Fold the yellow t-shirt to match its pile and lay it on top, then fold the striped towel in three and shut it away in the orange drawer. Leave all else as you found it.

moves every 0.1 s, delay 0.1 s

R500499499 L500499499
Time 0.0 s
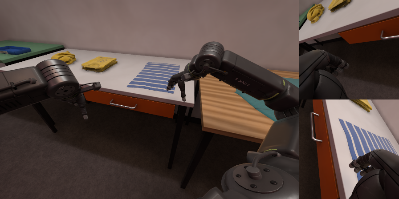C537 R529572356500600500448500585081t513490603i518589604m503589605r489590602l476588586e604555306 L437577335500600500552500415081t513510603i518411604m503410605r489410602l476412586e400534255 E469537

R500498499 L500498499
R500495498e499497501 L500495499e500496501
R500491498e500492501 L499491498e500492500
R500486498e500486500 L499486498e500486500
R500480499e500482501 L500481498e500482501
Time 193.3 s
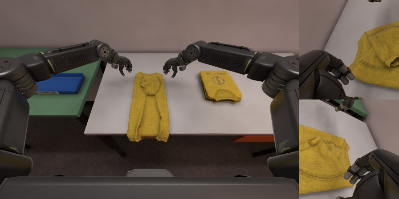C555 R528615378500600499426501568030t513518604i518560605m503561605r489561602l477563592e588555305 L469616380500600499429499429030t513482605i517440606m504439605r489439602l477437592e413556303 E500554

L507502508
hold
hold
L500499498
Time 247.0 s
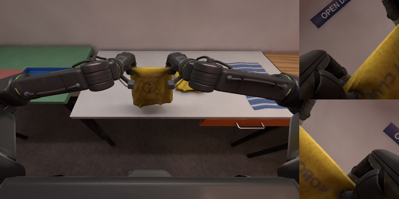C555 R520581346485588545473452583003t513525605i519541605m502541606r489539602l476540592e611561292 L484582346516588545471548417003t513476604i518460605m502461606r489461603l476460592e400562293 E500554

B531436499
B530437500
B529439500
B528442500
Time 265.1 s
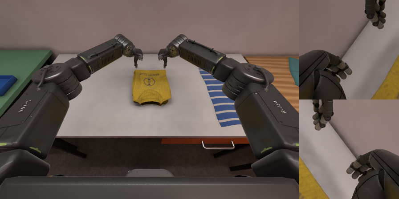C555 R519612398497600509466490594055t512505605i517574605m503573605r489574602l477575592e571565310 L484613398503600508465509407055t513495605i518427605m504427605r490427603l477426592e433565310 E500554

R520480483503502501500 L481480483503499499500l500503500
R528472477504502501500 L473473477504498499500t500498500i500501500m499500500r500504500l500503500
R529470475504502501500t500507499i500496500e543486484 L472471476504498499500t500492500i500504500m500502500l499500499
R529470475504502501500t500501500i500500501e540486483 L471471477504498498500t500499500i500501500l499495498
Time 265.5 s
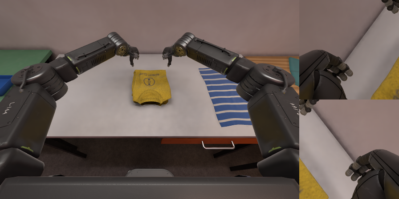C555 R527604392496599514469486594044t513511604i517567605m503568605r489569602l477570592e585562305 L476605392504599513467514407047t513490605i518431605m503430605r490431603l478432593e419563306 E500554

R529471476503502502500 L471471478503498498500t500492499i500505500m500503500l499497498
R529472477503502502500i500501500 L471471478503498498500t500502500i500499500m500501500l499498499e466489483
R528474479503501501500 L474472479503498499500i500499500l499498499e470488483
R519481484 L482481484e480490488
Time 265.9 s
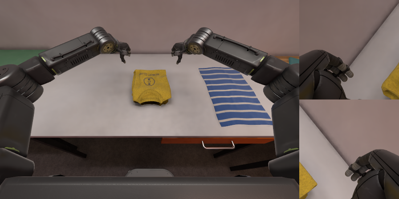C555 R537595384495598519471480594044t512511605i517568605m503568605r489569602l477570592e598558298 L466595385505598518470519407043t513488604i518433605m503432605r490431603l478432594e406559299 E500554

L491490491l499497499e492497495
Ll499497499e499500499
Ll499497499
Ll499497499
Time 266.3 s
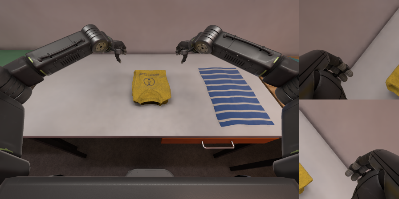C555 R540593383495598519471480594045t512511605i517568605m503568605r489569602l477570592e601557297 L464594383505598519470519406044t513489605i518432605m503432605r490431603l477432594e403559298 E500554

Ll499497499
Ll499497499
Ll500497499
L500499499
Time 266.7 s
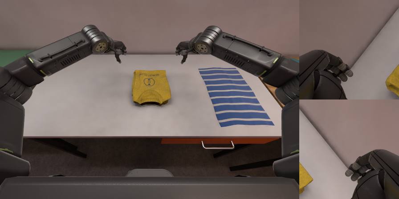C555 R540593382495598519471480594045t512511605i517568605m503568605r489569602l477570592e601557297 L464593383505598519470519406044t513489605i518432605m503432605r490431603l478432594e403559298 E500554

hold
R500499499 Ll499497499
Ll499497499
Ll499497499
Ll499497499
Ll499497499 B500498500
Ll499497499 B501493500
Ll499497499 B501485500
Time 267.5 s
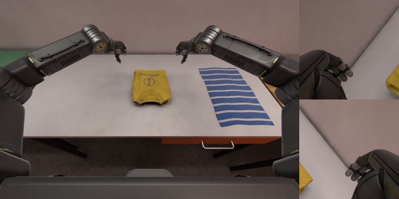C555 R540593383495598519471480594045t512511605i517568605m503568605r489569602l477570592e602557297 L464593383505598519470519406044t513489605i518432605m503432605r490431603l478433594e404559298 E500554

Ll499497499 B502476500
Ll499497499 B502467500
Ll499497499 B503460500
Ll499497499 B503453500
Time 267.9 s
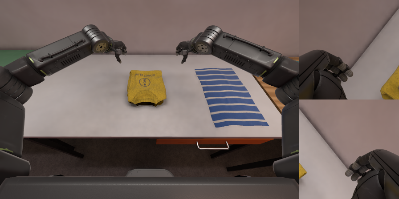C555 R540593383495598519471480594045t512511605i517568605m503568605r489569602l477570592e604557297 L465594383505598518470519406044t513489605i518432605m503432605r490431603l477433594e407559298 E500554

Ll500497499 B504447500
B504442500
B504438500
Ll499497499 B505435500
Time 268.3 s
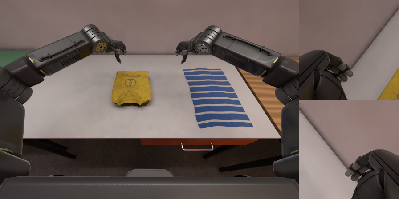C555 R540593383495598519471480594045t512511605i517568605m503568605r489569602l477570592e605557297 L464594383505598518470519406044t513489605i518432605m503432605r490431603l478433594e407559298 E500554

Ll499497499 B505432500
Ll499497499 B505430500
Ll499497499 B505430500
Ll499497499 B505431500
